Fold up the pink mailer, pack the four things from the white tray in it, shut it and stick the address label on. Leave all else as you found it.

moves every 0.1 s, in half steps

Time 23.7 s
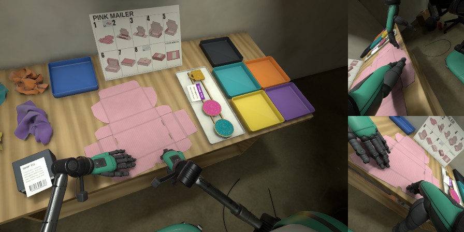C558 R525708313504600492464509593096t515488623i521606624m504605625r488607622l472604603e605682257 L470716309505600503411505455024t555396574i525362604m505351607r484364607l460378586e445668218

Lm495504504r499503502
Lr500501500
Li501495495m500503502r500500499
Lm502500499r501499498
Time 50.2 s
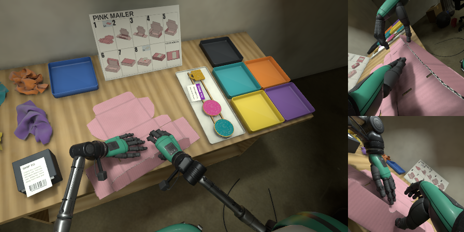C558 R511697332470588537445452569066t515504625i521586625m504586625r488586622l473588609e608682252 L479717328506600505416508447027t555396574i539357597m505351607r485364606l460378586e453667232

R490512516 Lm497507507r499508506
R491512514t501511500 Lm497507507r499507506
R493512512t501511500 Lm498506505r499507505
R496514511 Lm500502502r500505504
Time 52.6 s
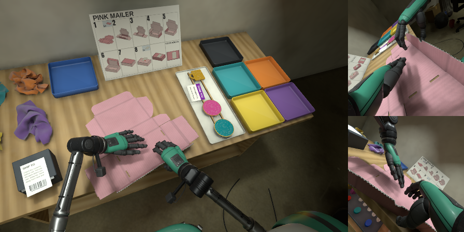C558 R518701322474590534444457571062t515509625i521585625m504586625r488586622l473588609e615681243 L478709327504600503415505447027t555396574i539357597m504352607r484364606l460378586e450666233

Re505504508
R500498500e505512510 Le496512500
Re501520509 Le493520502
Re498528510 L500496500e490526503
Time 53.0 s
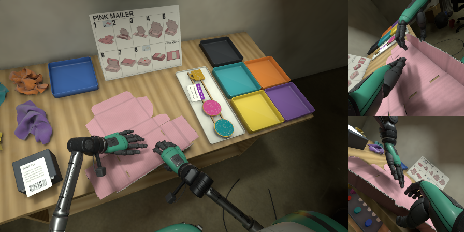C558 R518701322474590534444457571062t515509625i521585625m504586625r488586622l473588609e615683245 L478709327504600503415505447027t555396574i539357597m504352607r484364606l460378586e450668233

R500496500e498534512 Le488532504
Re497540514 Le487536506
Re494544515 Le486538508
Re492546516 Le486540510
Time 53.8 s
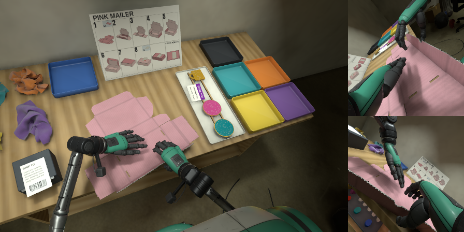C558 R518701322474590534444457571062t515509625i521586625m504586625r488586622l473588609e613701251 L478708327504600503415505447027t555396574i539357597m504352607r484364606l460378586e444683236

Re487542519 L500500500e491534514
R500500500e487536517 Le491528512
Re489530513 L500502500e494524511
R501502498
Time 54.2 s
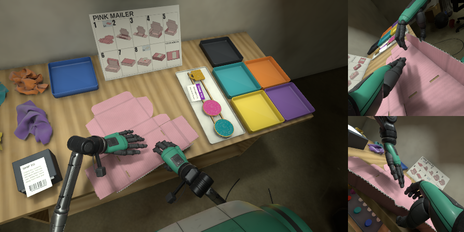C558 R518701322474590534444457571062t515509625i521586625m504586625r488586622l473588609e610709254 L478709327504600503415505447027t555396574i539357597m504352607r484364606l460378586e442690238

Re493512506 Le498510506
R500500500
hold
hold
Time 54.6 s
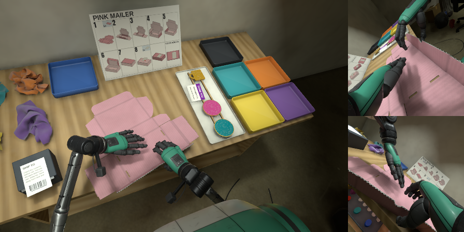C558 R518701322474590534444457571062t515509625i521586625m504586625r488586622l473588609e610711255 L478708327504600503415505447027t555396574i539357597m504352607r484364606l460378586e442691239

hold
hold
R496504492495502496500t500504500i500496500m500496500r500496500l500494500 L469494497500502500500i489499499m500495495r499492492
R493506485491506495500i500495500m500495500r500495500 L438488494499506502500
R488508481489506494500t500504500m500495500r500495500l500494500 L419484494499506502500r499493493
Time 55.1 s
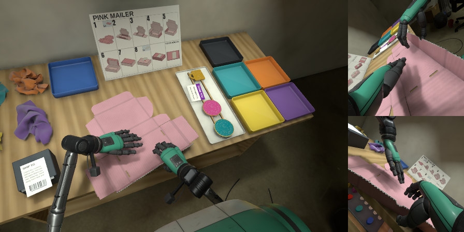C558 R517702321476592531445460573056t515511625i521582625m504583625r488583622l473583609e607711255 L472707327504600503414504449028t555396574i530358599m504348603r483357600l460378586e440689238

R486508480490506492500t500504500i500495500m500495500r500495500 L422484492497506501500i497500499
R482506479492504493500t500499500i500499500m499500500 L424482493497506501500
R477504476493502495500t500508499i500496500m500498500 L423484495499506502500i499499499
R472504477495500496500t500501500i500499500m500499500e478502513 L423498499500506500500i500499499
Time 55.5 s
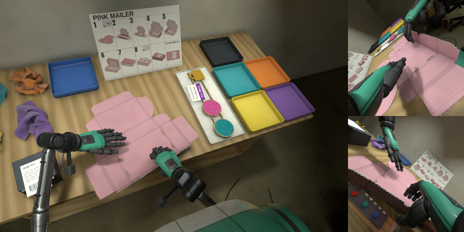C558 R514704316481595526445467577050t515514624i521579625m504580625r488579622l473580609e601712254 L457704325503600502412503452028t555396574i527360601m504347602r483355597l460378586e435685238

R468504476495500496500t500505500i500496500m500498500e485498529 L422510503501508498500
R468504476495500496500t500499500i501500500 L425520506501508498500i500498498
R468504476494500498500i500501500e480500527 L424524508500508500500i500497496
R468504476494500498500e482498536 L424524508500508500500
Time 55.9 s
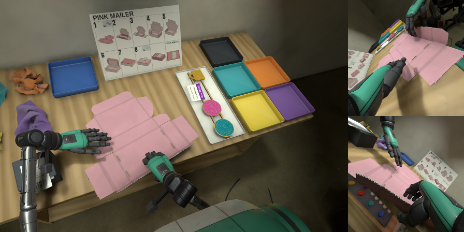C558 R507704311483596523445471578046t515517624i521577626m504578625r488578622l473580609e597712259 L441707326505600502410505457029t555396574i527358599m504347602r483355597l460378586e433680240

R470506476495500496500e485494541 L426522509501510498500i500499499
R468504477495500496500e479492539 L426522509501510498500i500499499
R470504478495500496500e479492535 L429522508501508498500
R482502485 L454514504i500499498
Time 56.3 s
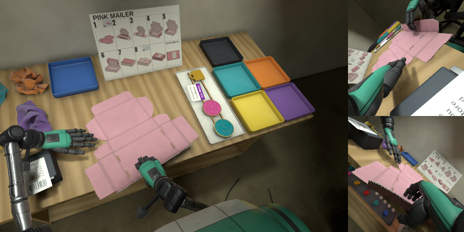C558 R501705306486597520444475579047t515516624i521578626m504578625r488578622l473580609e593711267 L426712328507600502407507463029t555396574i527357598m504347602r483355597l460378586e433673248

R494500493 L482504502
hold
Li500500499
Rt500503500i500497500m500498500r500497500l500496500
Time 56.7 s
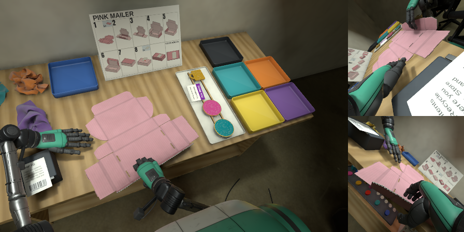C558 R500705305486597520444476579047t515516624i521578626m504578625r488578622l473580609e592711268 L423712328507600502407507464028t555396574i526360601m504347602r483355597l460378586e433672249

Rt500505500i500495500m500495500r500495500l500494500 Li500499499
Ri500495500r500495500l500494500 Li500496495
Rt500504500i500495500m500495500r500495500l500494500
Rt500504500i500495500m500495500r500495500l500495500
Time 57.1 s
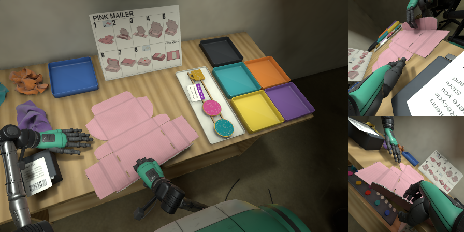C558 R500705305486597520444476579036t515521624i521572626m504572625r488573622l472573609e592711268 L423712328507600502407507464028t555396574i526359600m504347602r483355597l460378586e433672249

Ri500494500m500495500r500495500l500495500
Rt500504500i500494500m500495500r500495500l500495500
Rt500504500i500494500m500495500r500495500l500495500 Li501497496
Rt500504500i500494500m500495500r500495500l500495500
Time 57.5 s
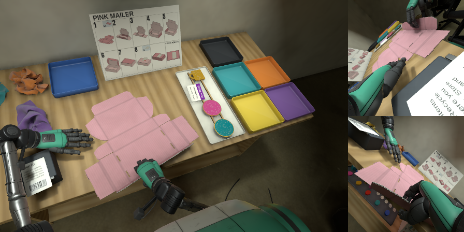C558 R500705305486597520444476579025t515525624i521565626m504566625r488566622l472567609e592711268 L423712328507600502407507464028t555396574i526359601m504347602r483355597l460378586e433672249

Rt500504500i500494500m500495500r500495500l500495500
Rt500504500i500494500m500495500r500495500l500495500
Rt500505500i500494500m500495500r500494500l500495500
Rt500505500i500494500m500495500r500494500l500495500
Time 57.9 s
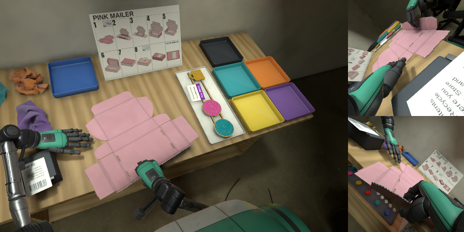C558 R500705305486597520444476579013t516530624i521557626m504560625r488560622l472560609e592711268 L423712328507600502407507464028t555396574i527359600m504347602r483355597l460378586e433672249

Rt499505500i500494500m500495500r500494500l500495500
Rt499505500i500495499m500495500r500494500l500495500
Rt500505500i500497499m500495500r500495500l501496500
Rt500505500m500495500
